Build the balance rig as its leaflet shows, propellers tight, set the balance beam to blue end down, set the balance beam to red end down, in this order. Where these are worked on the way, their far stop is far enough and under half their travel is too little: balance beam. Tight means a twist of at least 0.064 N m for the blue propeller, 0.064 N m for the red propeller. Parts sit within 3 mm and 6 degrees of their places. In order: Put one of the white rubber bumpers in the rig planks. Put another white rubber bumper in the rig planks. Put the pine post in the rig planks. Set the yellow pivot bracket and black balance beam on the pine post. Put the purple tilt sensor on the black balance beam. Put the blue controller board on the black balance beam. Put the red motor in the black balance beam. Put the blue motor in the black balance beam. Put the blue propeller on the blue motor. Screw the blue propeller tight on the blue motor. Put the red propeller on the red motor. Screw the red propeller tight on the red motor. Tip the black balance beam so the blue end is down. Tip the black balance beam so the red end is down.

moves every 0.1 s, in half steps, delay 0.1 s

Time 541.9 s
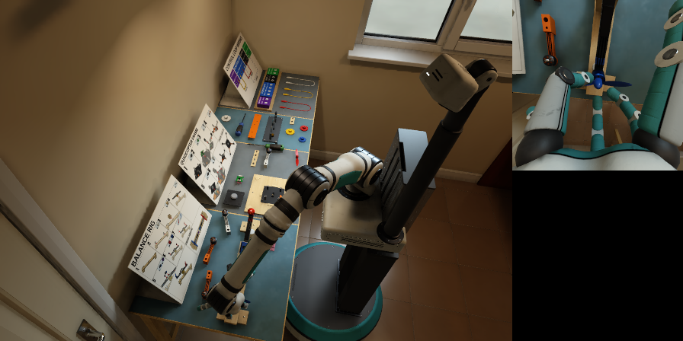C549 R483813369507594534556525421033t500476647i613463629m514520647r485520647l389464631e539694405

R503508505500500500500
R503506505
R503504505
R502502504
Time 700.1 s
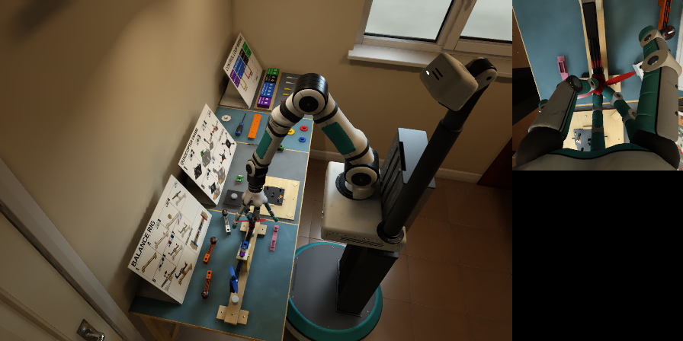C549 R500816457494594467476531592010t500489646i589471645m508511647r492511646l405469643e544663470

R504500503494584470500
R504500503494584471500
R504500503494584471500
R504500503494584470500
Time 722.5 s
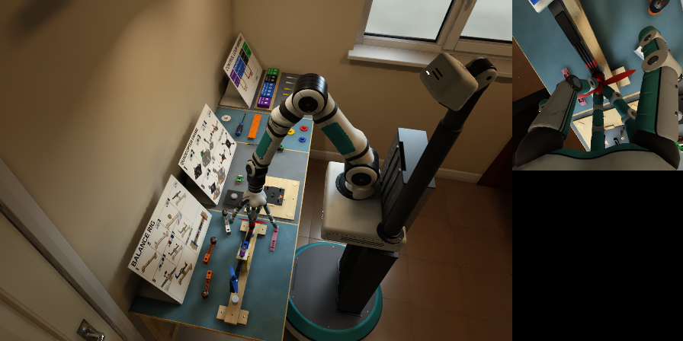C549 R500816457494594467509534594009t500488647i589471645m509510647r494510647l405469643e543664470

R499498503498536487500
R498498501498526492500r507482489
R498500501499518494500
R499500503499510498500m484486487r506481489
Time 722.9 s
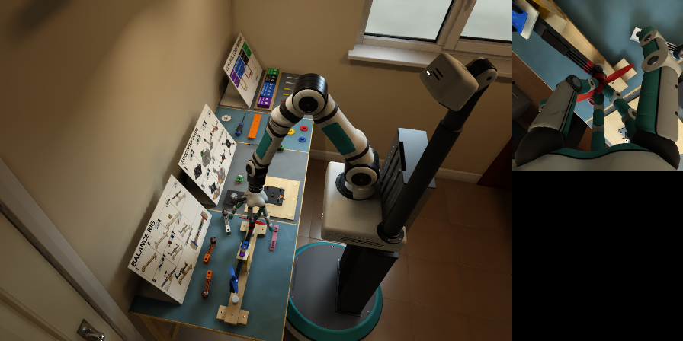C549 R500816456494594467538533586009t500488647i589471645m510509647r495510647l405469643e543664470

R499500503500504500500
hold
hold
R499500503499506498500
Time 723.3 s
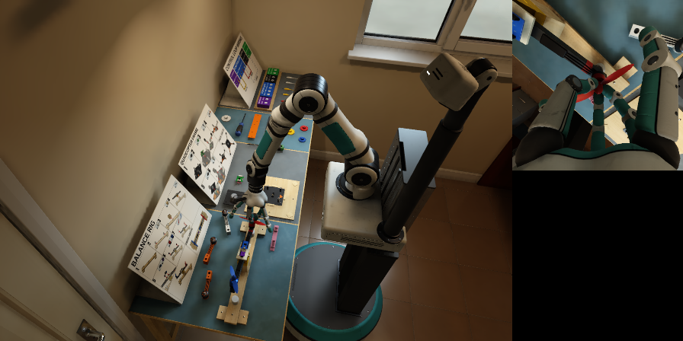C549 R500816456494594467543533584009t500488647i589471645m510509647r495510647l405469643e543664470

R499500503498512496500t501521486m483486487r505481488
R499500503500518496500
R499500503499520494500
R499498503499522494500
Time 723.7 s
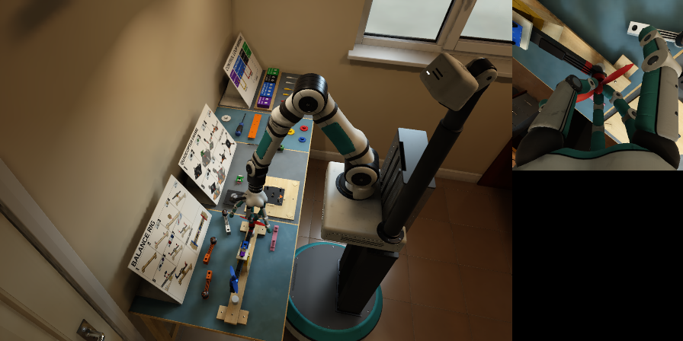C549 R500816456494594467550532580008t500488647i589471645m510509647r495510647l405469643e543664470

R499498503499522494500t501521486m482487487r504481489
R500500504499520494500t501522486r503480489
R500500504499516494500t501522486m480488486
R499500503498512496500t501522485r502480489
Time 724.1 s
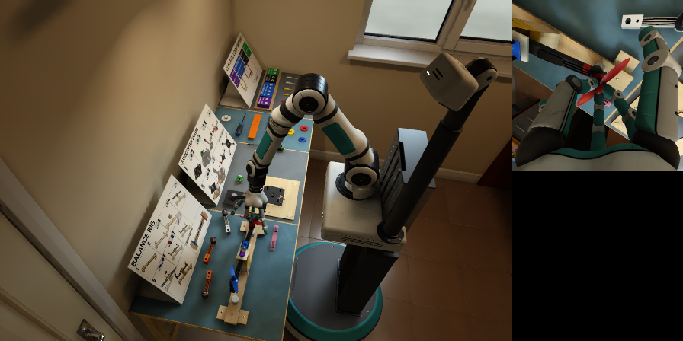C549 R500816456494594467564529571009t500488647i589471645m510509647r496510647l405469643e543664470

Rt502522485
R501498502500504500500t502522485
Rt502522485r502484491
Rt502522485
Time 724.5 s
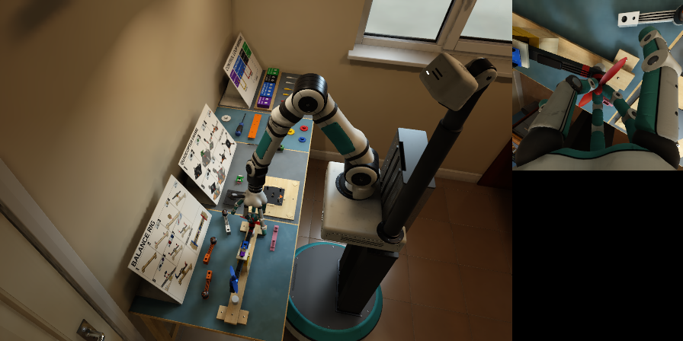C549 R500816456494594466568529567007t500488646i589471645m509509647r495507646l405469643e543664470

Rt502522485
Rt502522485
Rt502522485m481488486
Rt502522485
R502500504499506498500t502522485
R502500504500512496500t502522485
R503498501500514496500t502522485
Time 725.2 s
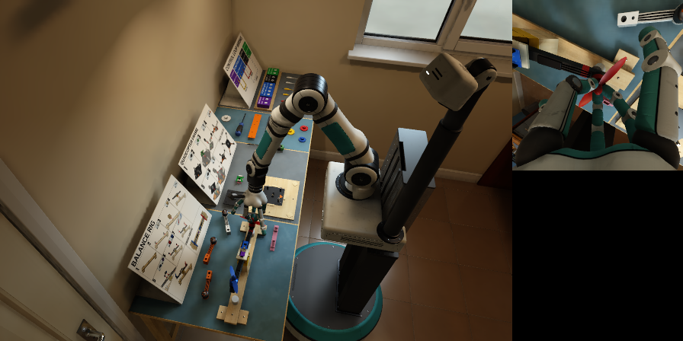C549 R500816456494594466570528566007t500488646i589471645m509509647r495507646l405469643e543664470

R503498501499516494500t503522485m480488486r502484492
R503498501499518494500t503522485r501484492
R503498501497518495500t503522485
R504498503497516495500t503522485r500483492
